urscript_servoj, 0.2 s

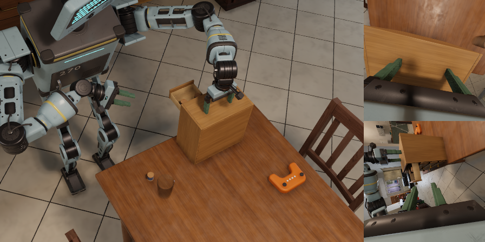R joints 103 27 -86 138 -149 52 -44, 361 93 270, 35 83 -44, 1 -47 -88, 35. L joints 141 51 -115 79 -74 89 -156, 568 390 280, 0 0 -100, 0 -100 0, 110. Torso joints 414. Camera 1397 -464 1665, -48 39 -79, 54 84 8
servoj([1.7957, 0.4733, -1.5059, 2.4002, -2.6000, 0.9158, -0.7613]) # right
rq_move(174) # right
servoj([2.4691, 0.8831, -2.0047, 1.3757, -1.2833, 1.5475, -2.7156]) # left
rq_move(0) # left
set_torso([0.414])

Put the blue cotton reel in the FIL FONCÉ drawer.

servoj([1.7997, 0.6222, -1.5057, 2.4538, -2.5492, 0.8318, -0.8197]) # right
servoj([2.4619, 0.8840, -2.0083, 1.3793, -1.2860, 1.5386, -2.7133]) # left
